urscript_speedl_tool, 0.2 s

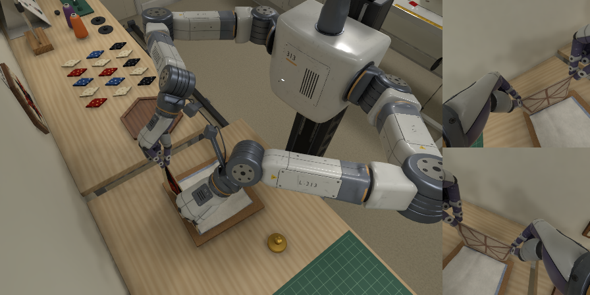R -156 674 435, 16 95 -25, -84 0 -54, 0, tips 15 40 125, 17 52 126, 6 43 69, -10 41 61, -22 40 55. L -72 666 305, -13 97 20, 84 0 54, 0, tips 15 -40 126, 16 -52 126, 6 -43 68, -10 -41 61, -22 -40 55. Base. Camera 859, 0 81 58, 100 0 0

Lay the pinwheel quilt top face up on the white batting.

speedl(in_tool([-0.005, -0.027, 0.013, -0.11, 0.02, -0.04]), a=5) # right
rq_move(255) # right
set_thumb([0.000, 0.000, 0.000]) # right
set_index([0.000, 0.000, 0.000]) # right
set_middle([0.000, 0.000, 0.000]) # right
set_ring([0.000, 0.000, 0.000]) # right
set_little([0.000, 0.000, 0.000]) # right
speedl(in_tool([-0.001, 0.026, 0.010, 0.06, 0.01, 0.02]), a=5) # left
rq_move(254) # left
set_thumb([0.000, 0.000, 0.000]) # left
set_index([0.000, 0.000, 0.000]) # left
set_middle([0.000, 0.000, 0.000]) # left
set_ring([0.000, 0.000, 0.000]) # left
set_little([0.000, 0.000, 0.000]) # left
set_base([0.000, 0.000, 0.00])
